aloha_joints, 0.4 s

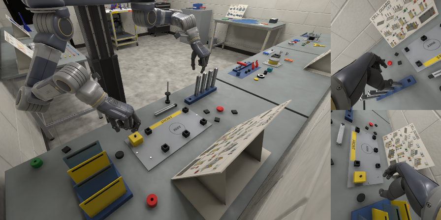R joints 56 44 -66 103 59 -81 -29, 477 -165 164, 7 -5 -100, 57 82 0, 40, tips 15 19 124, 24 74 125, 6 74 125, -10 40 66, -22 39 60. L joints 101 83 -93 127 64 -59 31, 380 336 220, 1 0 -100, -100 -1 -1, 26, tips 15 -19 124, 15 -75 126, 7 -44 74, -10 -40 66, -22 -39 59. Torso joints 630. Base. Camera 875 -306 568, -60 50 -63, 64 77 0
[1.767, 1.444, -1.624, 2.216, 1.117, -1.027, 0.547, 0.27, 0.015, -0.019, 0.124, 0.015, -0.075, 0.126, 0.007, -0.044, 0.074, -0.010, -0.040, 0.066, -0.022, -0.039, 0.059, 0.971, 0.768, -1.155, 1.796, 1.025, -1.413, -0.502, 0.41, 0.015, 0.019, 0.124, 0.024, 0.074, 0.125, 0.006, 0.074, 0.125, -0.010, 0.040, 0.066, -0.022, 0.039, 0.060, 0.630, 0.000, 0.000, 0.000]

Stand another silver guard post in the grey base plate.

[1.854, 1.628, -1.794, 2.164, 1.204, -0.749, 0.475, 0.26, 0.015, -0.019, 0.124, 0.016, -0.075, 0.126, 0.007, -0.044, 0.074, -0.010, -0.040, 0.066, -0.021, -0.039, 0.059, 0.898, 0.798, -1.199, 1.765, 1.175, -1.421, -0.749, 0.42, 0.015, 0.019, 0.124, 0.024, 0.074, 0.125, 0.006, 0.074, 0.125, -0.010, 0.040, 0.066, -0.021, 0.039, 0.060, 0.630, 0.000, 0.000, 0.000]
